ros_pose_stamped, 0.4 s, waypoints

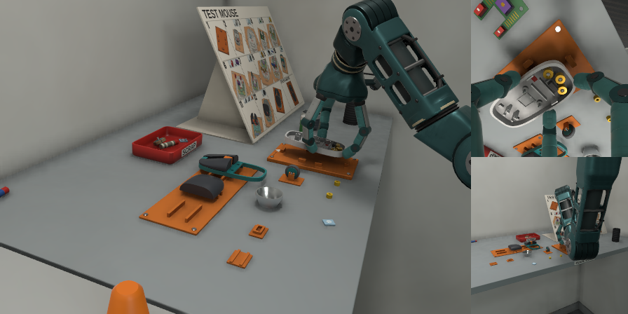R 223 -333 47, 5 -4 -100, 32 95 -2, 64, tips 0 -48 152, 36 21 153, -27 16 154. Base. Camera 633 317 307, -31 -87 -38, -95 30 8
pose: {position: {x: 0.2226, y: -0.3327, z: 0.0474}, orientation: {x: 0.163, y: 0.986, z: -0.017, w: 0.029}}
gripper: {position: 0.0639}
thumb: {thumb_x: 0.0000, thumb_y: -0.0482, thumb_z: 0.1523}
index: {index_x: 0.0360, index_y: 0.0208, index_z: 0.1531}
middle: {middle_x: -0.0269, middle_y: 0.0155, middle_z: 0.1536}
base: {forward: 0.0000, left: 0.0000, turn_left: 0.000}

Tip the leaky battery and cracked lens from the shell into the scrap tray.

pose: {position: {x: 0.2219, y: -0.3324, z: 0.0363}, orientation: {x: 0.152, y: 0.988, z: 0.002, w: 0.004}}
gripper: {position: 0.0492}
thumb: {thumb_x: 0.0000, thumb_y: -0.0363, thumb_z: 0.1505}
index: {index_x: 0.0270, index_y: 0.0153, index_z: 0.1512}
middle: {middle_x: -0.0175, middle_y: 0.0101, middle_z: 0.1508}
